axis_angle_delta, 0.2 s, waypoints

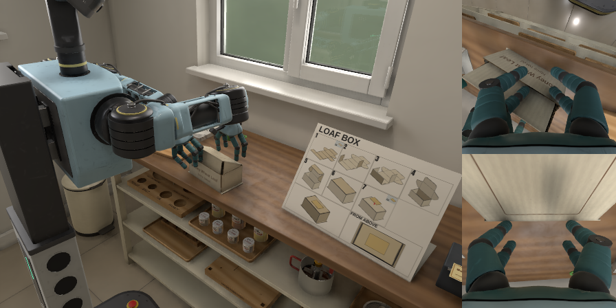R 556 -2 91, 7 0 -100, -2 100 0, 81, tips 19 -49 131, 19 49 131, -19 49 131, -19 -48 132. L 405 37 83, 22 -35 -91, -33 85 -41, 34, tips 18 25 131, 19 -25 131, -19 -24 131, -19 25 131. Base. Camera -220 -857 718, 59 65 -48, 75 -66 2

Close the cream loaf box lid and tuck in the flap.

right position: 0.0 0.0 -0.4; rotation: -0.32 -0.45 -0.83 0.3; gripper: 6.6; thumb: 0.1 0.2 0.0; index: 0.0 -0.3 0.1; middle: 0.0 0.0 0.0; ring: 0.0 0.0 0.0
left position: 0.1 0.0 -0.1; rotation: 0.27 0.72 0.64 0.1; gripper: 3.4; index: 0.0 0.0 0.0; middle: 0.0 0.1 0.0; ring: 0.0 -0.1 0.0
base: 0.0 0.0 0.0
